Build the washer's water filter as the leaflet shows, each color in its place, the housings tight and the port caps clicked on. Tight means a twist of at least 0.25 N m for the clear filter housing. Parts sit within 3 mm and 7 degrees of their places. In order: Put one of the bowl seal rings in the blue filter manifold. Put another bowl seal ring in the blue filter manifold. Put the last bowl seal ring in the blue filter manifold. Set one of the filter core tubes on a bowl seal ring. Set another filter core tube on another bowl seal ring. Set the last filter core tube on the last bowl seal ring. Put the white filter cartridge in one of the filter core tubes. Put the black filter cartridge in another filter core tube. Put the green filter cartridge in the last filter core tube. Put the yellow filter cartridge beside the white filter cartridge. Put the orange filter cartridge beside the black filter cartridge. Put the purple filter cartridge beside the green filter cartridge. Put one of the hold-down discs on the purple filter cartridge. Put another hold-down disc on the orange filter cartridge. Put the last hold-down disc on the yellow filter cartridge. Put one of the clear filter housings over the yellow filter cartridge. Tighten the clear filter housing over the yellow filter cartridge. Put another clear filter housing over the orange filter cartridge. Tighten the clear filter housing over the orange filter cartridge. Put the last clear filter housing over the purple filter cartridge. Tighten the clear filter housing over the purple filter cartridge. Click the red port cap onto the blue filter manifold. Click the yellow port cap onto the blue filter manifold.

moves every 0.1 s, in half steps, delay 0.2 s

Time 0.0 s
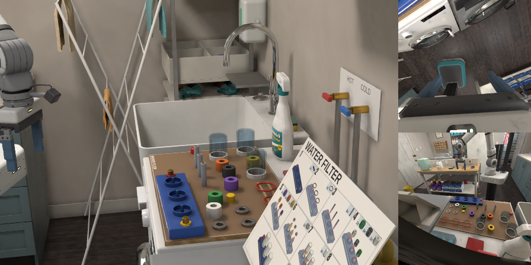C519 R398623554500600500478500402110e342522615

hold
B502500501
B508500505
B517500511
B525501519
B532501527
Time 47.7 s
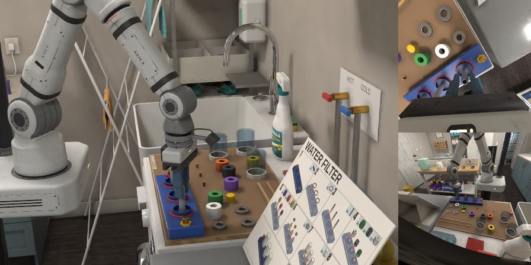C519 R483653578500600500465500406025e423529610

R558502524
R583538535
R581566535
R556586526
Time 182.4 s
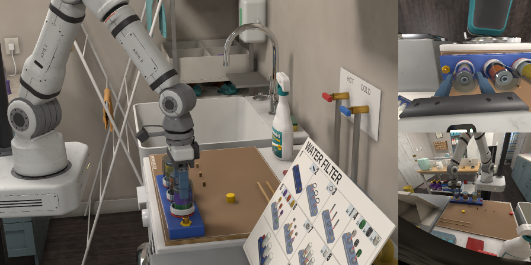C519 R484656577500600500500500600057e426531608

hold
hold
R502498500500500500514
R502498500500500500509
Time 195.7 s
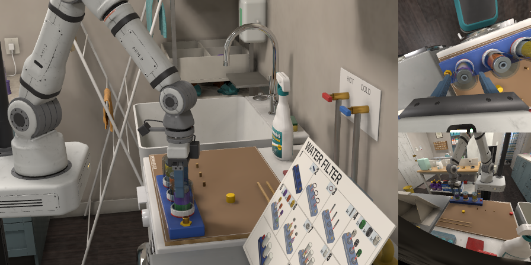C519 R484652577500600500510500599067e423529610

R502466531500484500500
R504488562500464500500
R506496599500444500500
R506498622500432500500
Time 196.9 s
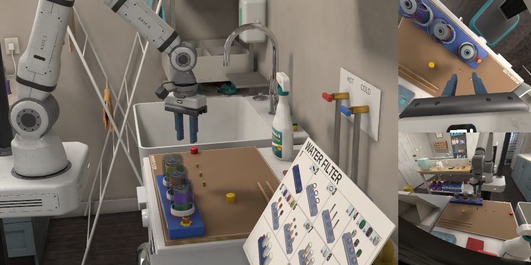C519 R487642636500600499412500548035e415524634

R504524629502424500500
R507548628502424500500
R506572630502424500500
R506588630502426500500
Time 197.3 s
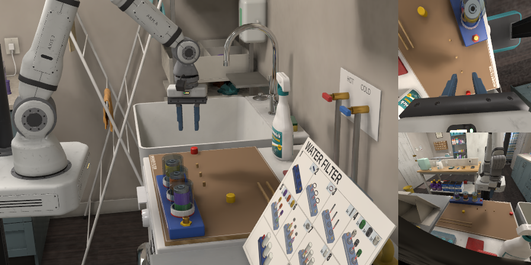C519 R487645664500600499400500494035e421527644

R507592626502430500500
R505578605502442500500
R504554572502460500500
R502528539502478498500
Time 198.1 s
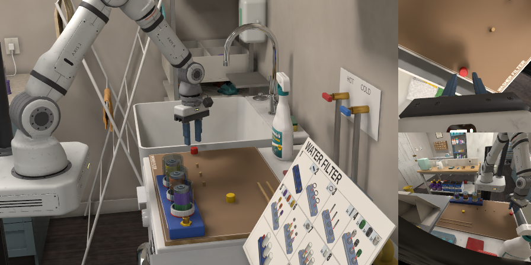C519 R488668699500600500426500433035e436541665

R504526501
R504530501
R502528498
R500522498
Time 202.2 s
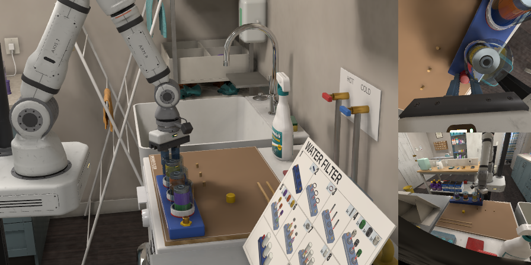C519 R473668636500600500426500433022e427529633

hold
R502500500
hold
hold
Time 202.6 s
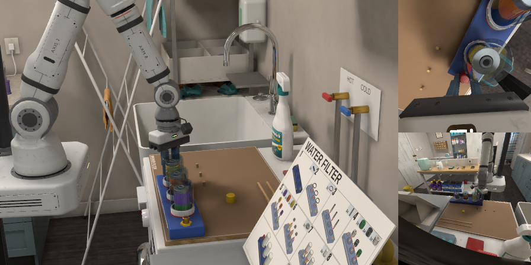C519 R473668636500600500426500433022e427529633

hold
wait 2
R500500500500500500515
R500500500500500500509
hold
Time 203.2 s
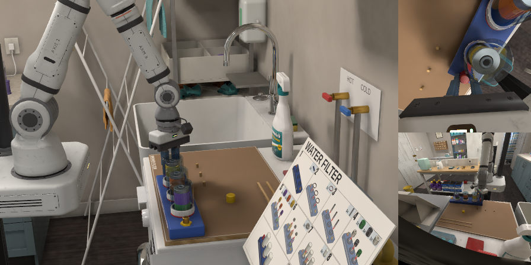C519 R473668636500600500426500433022e427529633

hold
R500492500
R500476500
R500452500
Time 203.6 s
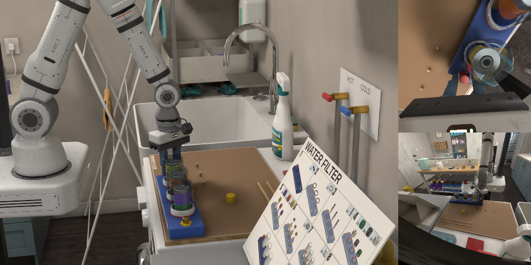C519 R473667636500600500426500433031e426528633

R500426500
R500412500
R500408502
R505416497500496500500
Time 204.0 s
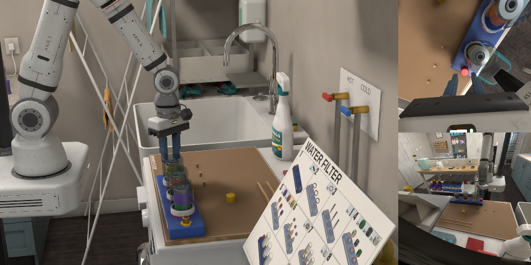C519 R473653636500600500426500433031e413523632

R516432491500490500500
R533462476500478502504
R557496461500462502500
R574528448500450500500
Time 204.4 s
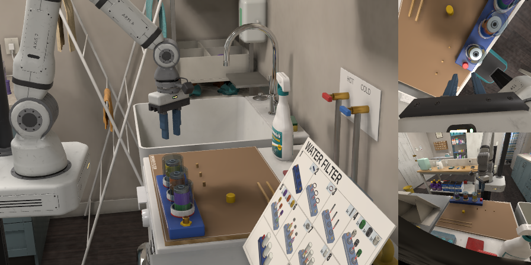C519 R477638634501600500432500426031e405521631

R583554443500442500500
R586574440500438500500
R590588439500436500500
R588590440498438498500
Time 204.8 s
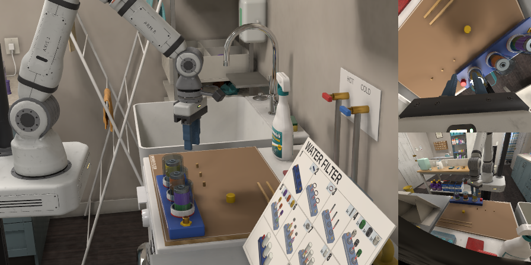C519 R494649622500600500468500405035e425528627

R581584441498442498500
R565568452498454498500
R545548468500468498500
R526526483500482498500
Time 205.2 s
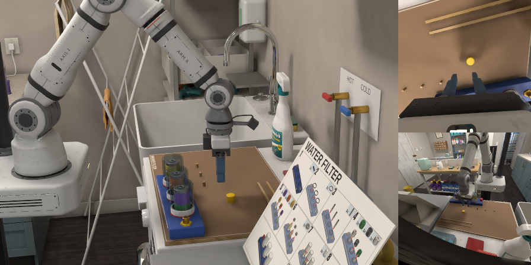C519 R511666609500600500509500400035e446542620

R509510494
hold
hold
hold
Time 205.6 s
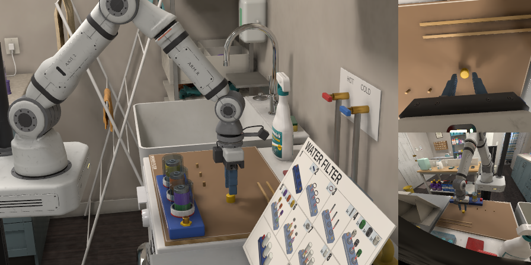C519 R514670607500600501517500401035e450545619

R500510500
R498520500
R498524500
R500522500
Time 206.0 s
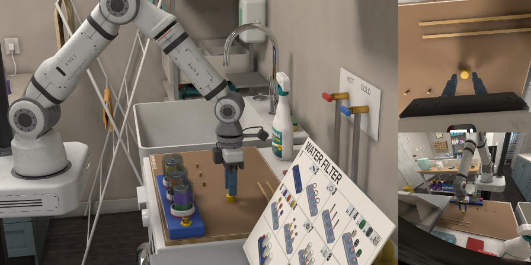C519 R514672607500600500517500401035e451546618

R500518500
R500514500500500500465
hold
hold
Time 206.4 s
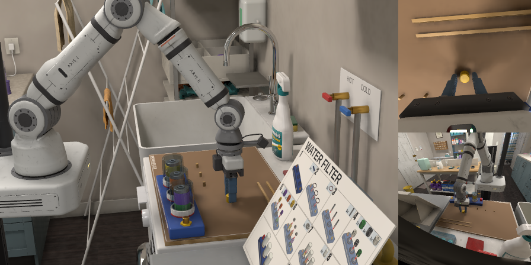C519 R514676607500600500517500401035e453548618

hold
R500500500
hold
R500496500
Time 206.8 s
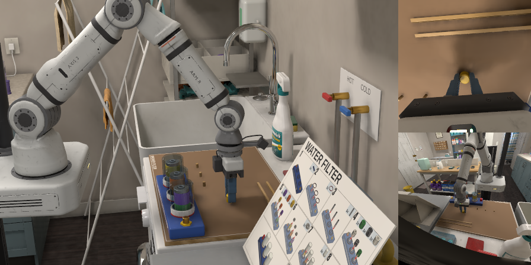C519 R514676607500600500517500401023e453548618

R500482500
R496462497500498500500
R484434478500486500500
R468412455500472500500
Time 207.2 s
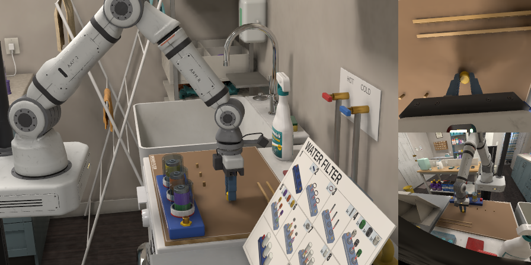C519 R514672607500600500518500402022e451546618

R452402427500454500500
R439404406500440502500
R434412395500434502500
R432424392498430502500
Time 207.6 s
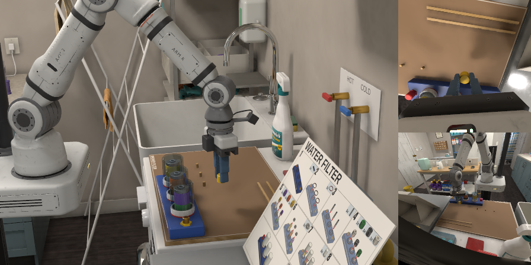C519 R505652592501600501548500412022e436535614

R434452395498430502500
R438480402500434502500
R451500421500448500500
R464512444498466500500
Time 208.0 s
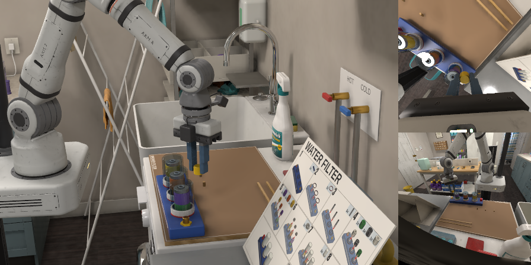C519 R491641570500600501585500447022e424530608

R481532472498482502500
R494556491
R500574500
R500578502
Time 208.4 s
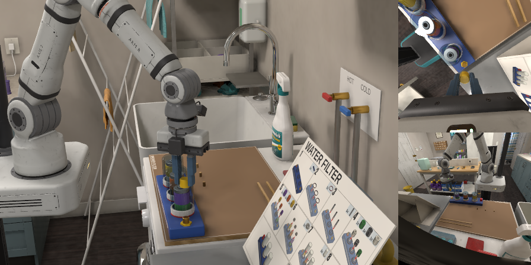C519 R486648562500600500592500462022e425532603

R500562502
R500540500
R500522500
R498512500
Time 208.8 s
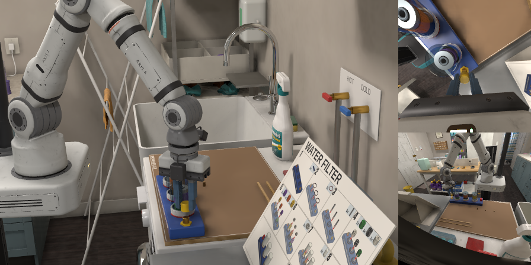C519 R486661562500600500592500462022e431537599

R500506500
R500502500
hold
hold
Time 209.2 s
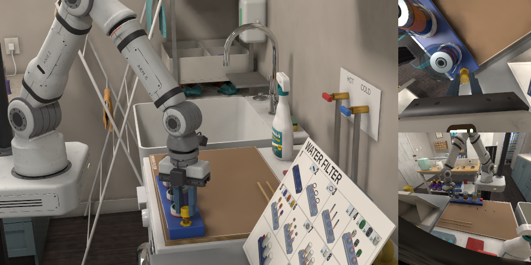C519 R486663562500600500592500462022e432538598

R500500500
R500506500
R500510498
R500510498
R500508500
R498512500
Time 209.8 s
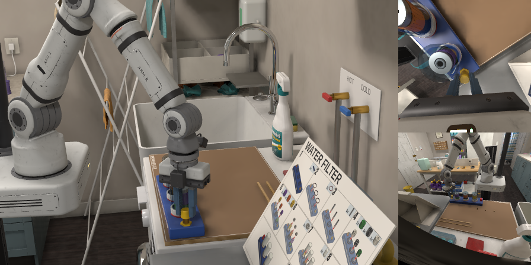C519 R486664562500600500592500462022e433538598

R500514500
R500512500
R500510500
R500510500
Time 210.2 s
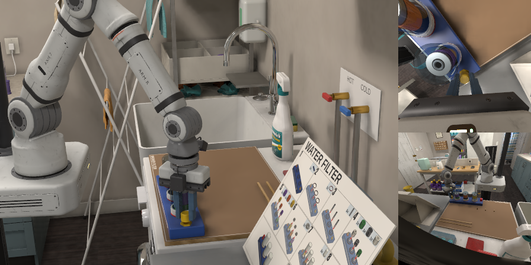C519 R486667562500600500592500462022e434539597

R500510500
R500514500
R500516500
hold
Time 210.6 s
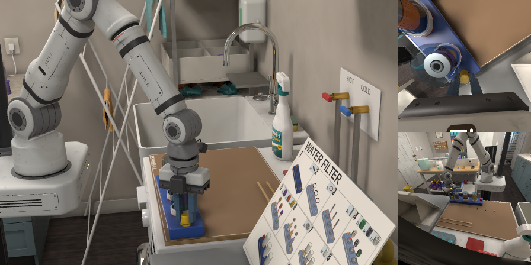C519 R486668562500600500592500462022e434540597

R500500498
hold
hold
hold
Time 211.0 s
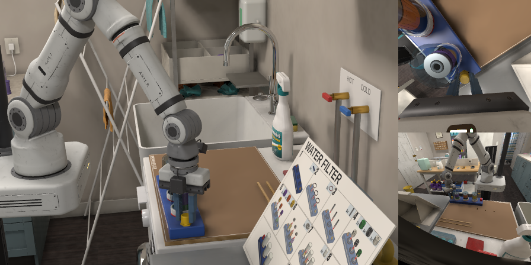C519 R486668562500600500592500462022e434540597

hold
hold
R500500500
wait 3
R500500500500500500514
R500500500500500500509
hold
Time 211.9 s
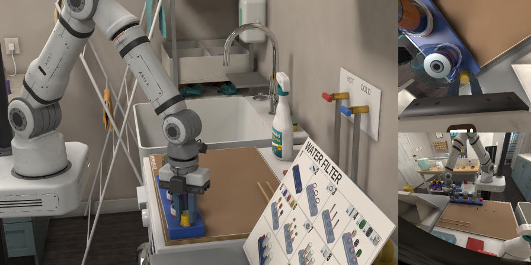C519 R486668562500600500592500462022e434539597

hold
R500492500
R500472500
R500448500
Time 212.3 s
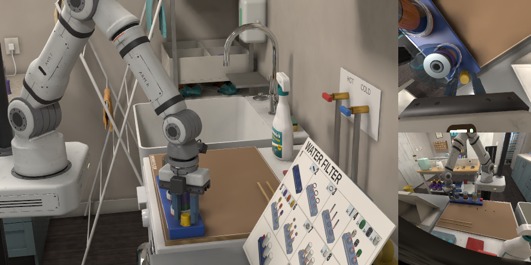C519 R486668562500600500592500462031e434539597

R498422500
R500402500
R500394502500504500500
R493396507500518500538
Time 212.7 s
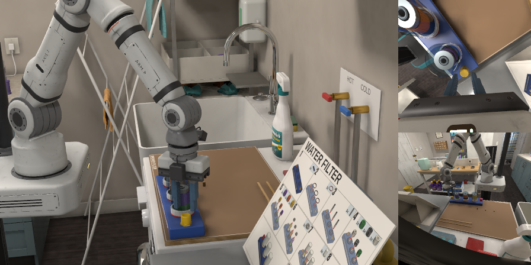C519 R485654562500600500592500462031e426533602

R477400514502550500500
R460410525502580500500
R443436538500600500500
R441464539500602500500
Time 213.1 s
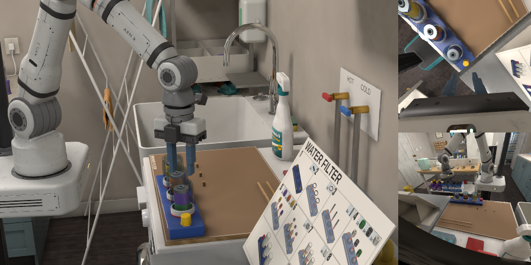C519 R482632564501600500579500439045e413525611

R455486530502584500500
R474498517502558502500
R491502506500528502500
hold
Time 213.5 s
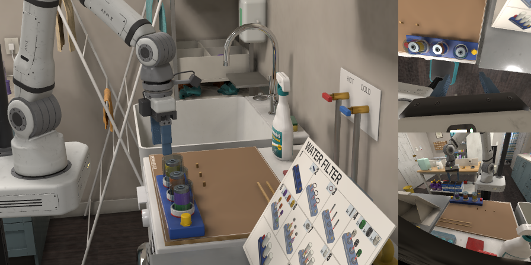C519 R471625572501600500524500403069e403522617

R500500500
R500500500502500500500
hold
hold
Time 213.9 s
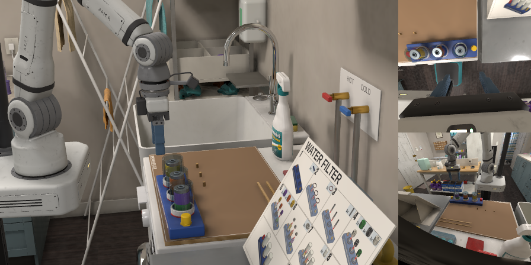C519 R471625572500600500517500401069e403522618

hold
hold
hold
hold
